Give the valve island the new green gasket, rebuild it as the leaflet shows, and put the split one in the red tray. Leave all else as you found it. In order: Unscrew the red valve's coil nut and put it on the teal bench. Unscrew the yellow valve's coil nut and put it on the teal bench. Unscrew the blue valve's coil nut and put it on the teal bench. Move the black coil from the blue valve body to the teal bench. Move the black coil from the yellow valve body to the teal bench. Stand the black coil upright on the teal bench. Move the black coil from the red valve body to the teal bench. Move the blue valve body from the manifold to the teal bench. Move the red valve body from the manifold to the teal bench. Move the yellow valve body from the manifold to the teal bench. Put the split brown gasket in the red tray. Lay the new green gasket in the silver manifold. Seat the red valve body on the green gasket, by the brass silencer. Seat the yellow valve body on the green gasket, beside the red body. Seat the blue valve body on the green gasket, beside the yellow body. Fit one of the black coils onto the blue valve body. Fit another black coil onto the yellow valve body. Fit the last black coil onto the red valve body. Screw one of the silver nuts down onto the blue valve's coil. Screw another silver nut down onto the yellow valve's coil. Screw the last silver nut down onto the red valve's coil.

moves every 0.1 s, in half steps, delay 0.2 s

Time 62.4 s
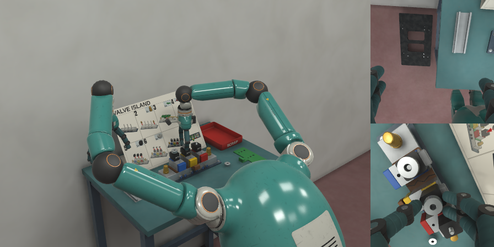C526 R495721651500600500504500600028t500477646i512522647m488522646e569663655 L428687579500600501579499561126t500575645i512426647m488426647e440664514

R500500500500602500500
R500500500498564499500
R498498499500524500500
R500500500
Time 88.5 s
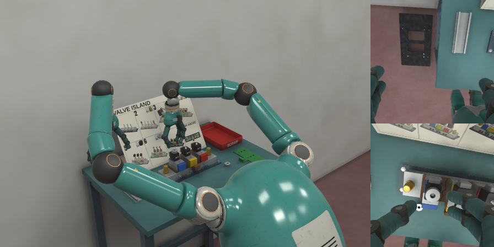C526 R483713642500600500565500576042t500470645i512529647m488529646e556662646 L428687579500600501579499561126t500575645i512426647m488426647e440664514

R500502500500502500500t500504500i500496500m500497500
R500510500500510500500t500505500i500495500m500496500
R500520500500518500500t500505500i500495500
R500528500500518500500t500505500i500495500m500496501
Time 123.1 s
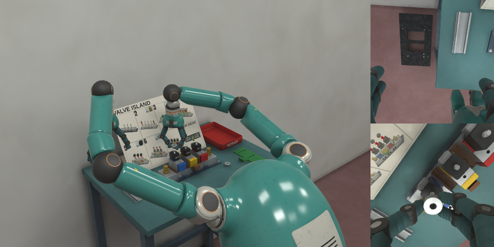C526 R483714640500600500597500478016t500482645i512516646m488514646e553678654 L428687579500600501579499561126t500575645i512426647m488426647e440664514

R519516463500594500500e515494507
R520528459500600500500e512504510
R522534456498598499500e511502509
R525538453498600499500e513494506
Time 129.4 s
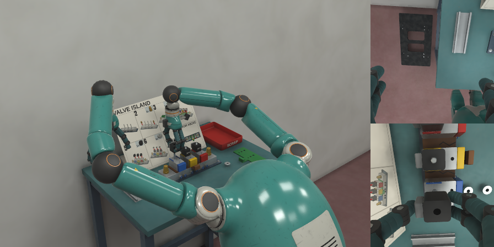C526 R482715642500600500561500421040t500472645i512529646m488528646e552677653 L428687579500600501579499561126t500575645i512426647m488426647e440664514

R487542420
R486558412
R488564410e470518482
R488564410e467516477
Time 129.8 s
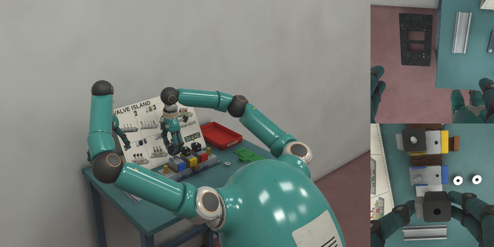C526 R480719628500600500561500421040t500472645i512528646m488528646e547680650 L428687579500600501579499561126t500575645i512426647m488426647e440664514

R488562410
R486564412
R489568427
R492566445
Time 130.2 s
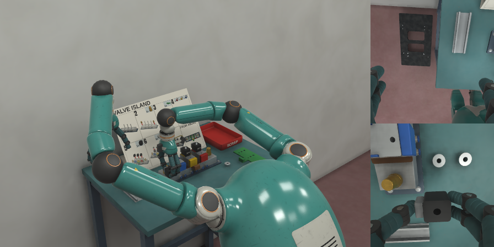C526 R477731611500600500561500421040t500472645i512529646m488528646e542683646 L428687579500600501579499561126t500575645i512426647m488426647e440664514

R496548470
R499530489
R500514500
hold
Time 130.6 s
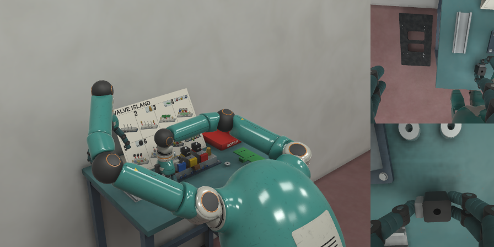C526 R475745599500600500561500421040t500472645i512529646m488528646e536690642 L428687579500600501579499561126t500575645i512426647m488426647e440664514

hold
hold
R500500500e501492498
R500502500
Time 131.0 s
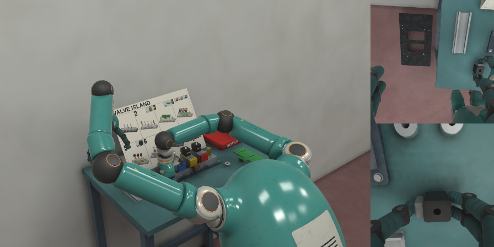C526 R475746599500600500561500421040t500472645i512529646m488528646e536691642 L428687579500600501579499561126t500575645i512426647m488426647e440664514

R500504500
R500508500
R500510500
R500510500
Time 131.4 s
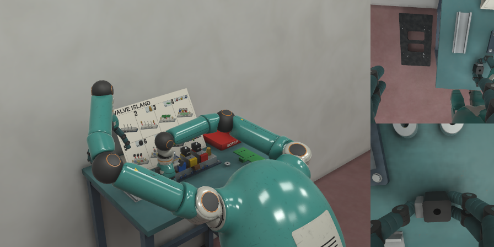C526 R475748599500600500561500421040t500472645i512529646m488528646e536690642 L428687579500600501579499561126t500575645i512426647m488426647e440664514

R500500500
R500498500
hold
hold
hold
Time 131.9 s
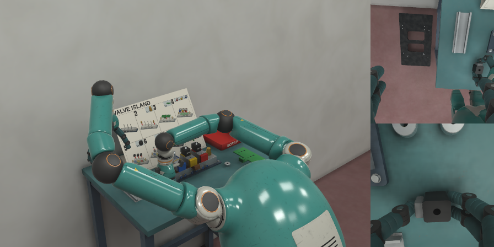C526 R475748599500600500561500421040t500471645i512528646m488528646e536691642 L428687579500600501579499561126t500575645i512426647m488426647e440664514

hold
Rt500510497i500492498m500492498
R500500500t500502500i500498500m500498500
Rt500499500i500501500m500501500
R500498500t500498500i500502500m500502500
R500484500t500497500i500504500m500504500
R500466500t500495500i500505500m500505500
R502450504t500491500i500508500m500509500
R503438508i500507500
R504432517
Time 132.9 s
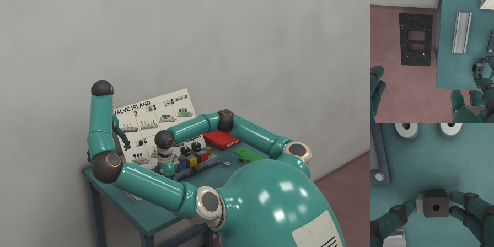C526 R475743599500600500561500421050t500466645i512533646m488533647e536688641 L428687579500600501579499561126t500575645i512426647m488426647e440664514

R509430526e516464503
R514434539e525462511
R518438553
R524448571
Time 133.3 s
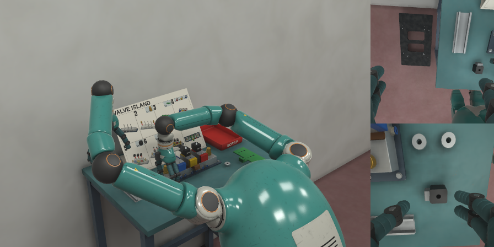C526 R476730602500600500561500421062t500460645i512539646m488539646e539682642 L428687579500600501579499561126t500575645i512426647m488426647e440664514

R529458583
R533472594
R534480598e551496542
R536482602e554492538
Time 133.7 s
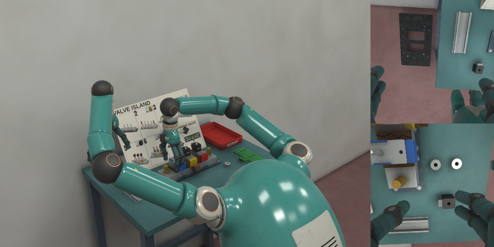C526 R482717619499600499561500421062t500460645i512539646m488539646e549678651 L428687579500600501579499561126t500575645i512426647m488426647e440664514

R536484602e555484531
R534488598e552486526
R529494589e541496522
R520510559
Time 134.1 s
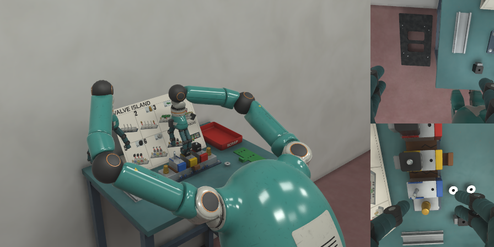C526 R489714638500600499561500421062t500460645i512539646m488539646e559676657 L428687579500600501579499561126t500575645i512426647m488426647e440664514

R509526529
R502522510
hold
hold
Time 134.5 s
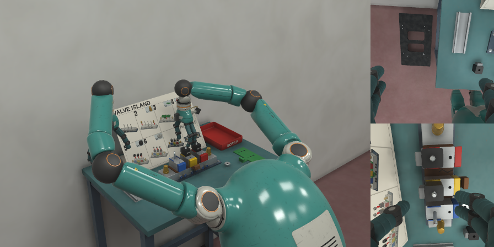C526 R494716652500600499561499421062t500460645i512539646m488539646e565677661 L428687579500600501579499561126t500575645i512426647m488426647e440664514

hold
R501512498t500505500i500495500m500495500
R501528498
R500538500t500505500i500495500m500495500
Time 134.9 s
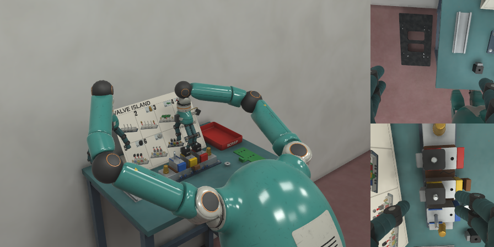C526 R494718652500600500561500421061t500460645i512538646m488539647e565678662 L428687579500600501579499561126t500575645i512426647m488426647e440664514

R500540500t500505500i500495500m500495500
R500536500t500505500i500495500m500495500
R500528500t500505500i500495500m500495500
R500514500t500505500i500495500m500495500
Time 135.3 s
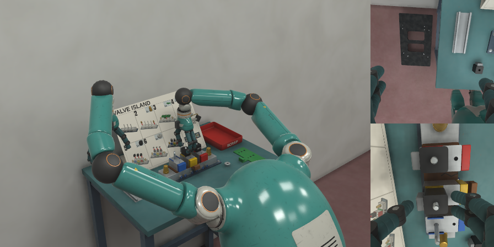C526 R494726652500600500561500421048t500467645i512532646m488532647e566682664 L428687579500600501579499561126t500575645i512426647m488426647e440664514

R500504500t500505500i500495500m500495500
R500500500t500499500i500500501m500495500
Rt500505498i500496499m500496499
Rt500512497i500492498m500493498
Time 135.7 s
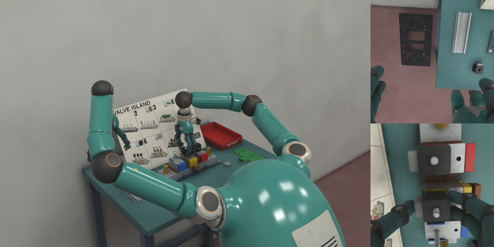C526 R494728652500600500561500421042t500470646i512529647m488529647e566683664 L428687579500600501579499561126t500575645i512426647m488426647e440664514

Rt500517495i500488497m500489497
R500498500
R500484500t500516496i500488497m500488497
R500466500
R500454500e499474489
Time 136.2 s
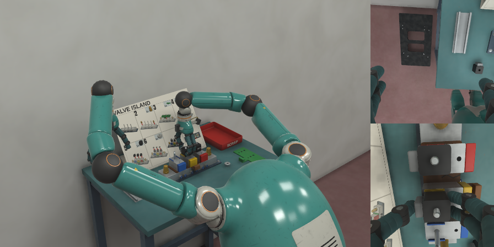C526 R494728652500600500561500421040t500471645i512528647m488528646e566683664 L428687579500600501579499561126t500575645i512426647m488426647e440664514

R501448498e496470486
R500442494e493470484
R496446483
R489470454503500500500
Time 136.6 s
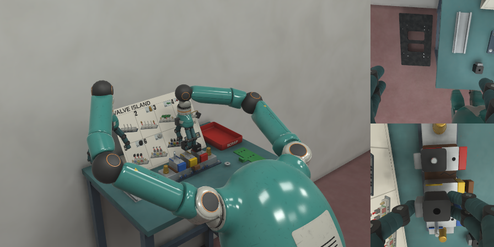C526 R494719652500600500561500421040t500471645i512528647m488528646e566679662 L428687579500600501579499561126t500575645i512426647m488426647e440664514

R486500424
R483524406500500500500
R483538401e466502481
R481544399e461504477
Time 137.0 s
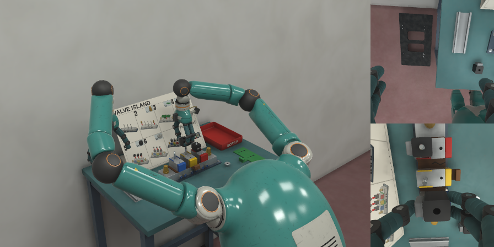C526 R492713643500600501561501421040t500471645i512528647m488528646e562675658 L428687579500600501579499561126t500575645i512426647m488426647e440664514

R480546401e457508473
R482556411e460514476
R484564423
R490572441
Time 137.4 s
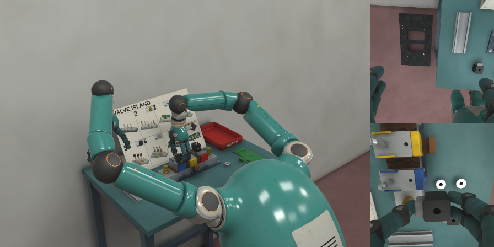C526 R488722621500600501561501421040t500471645i512528647m488528646e554676653 L428687579500600501579499561126t500575645i512426647m488426647e439664514

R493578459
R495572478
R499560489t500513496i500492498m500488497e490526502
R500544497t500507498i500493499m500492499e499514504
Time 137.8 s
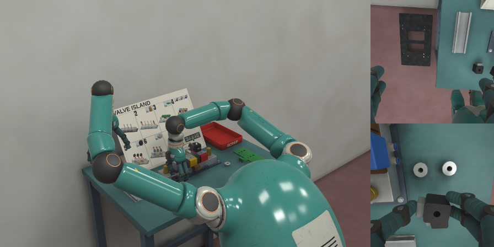C526 R485739607500600501561501421022t500481643i512520644m488522645e545684650 L428687579500600501579499561126t500575645i512426647m488426647e440664514

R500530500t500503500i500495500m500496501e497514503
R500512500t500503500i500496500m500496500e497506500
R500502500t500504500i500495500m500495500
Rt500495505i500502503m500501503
